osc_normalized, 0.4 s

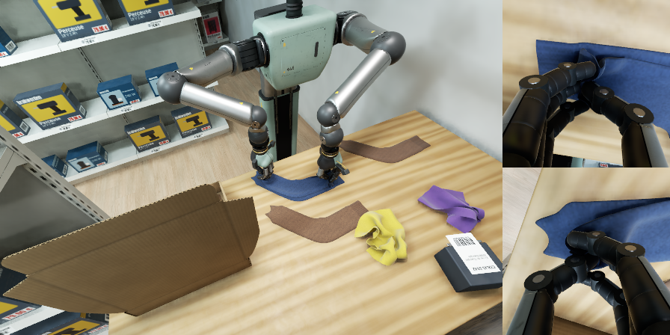R 379 -311 45, 0 -1 -100, 80 60 0, 0, tips 0 4 140, 23 -9 140, 0 16 150, -23 -9 140. L 508 -72 44, 0 9 -100, 6 -99 -9, 0, tips 0 4 143, 23 0 143, 0 -12 148, -23 -1 144. Base. Camera 983 -494 805, -65 15 -74, 35 93 -12

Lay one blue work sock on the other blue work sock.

[-0.034, 0.020, -0.069, 0.000, 0.000, 0.000, 1.00, 0.000, 0.000, 0.000, 0.000, 0.000, 0.000, 0.000, 0.000, 0.000, 0.000, 0.000, 0.000, -0.034, 0.015, -0.080, 0.000, 0.000, 0.000, 1.00, 0.000, 0.000, 0.000, 0.000, 0.000, 0.000, 0.000, 0.000, 0.000, 0.000, 0.000, 0.000, 0.000, 0.000, 0.000]
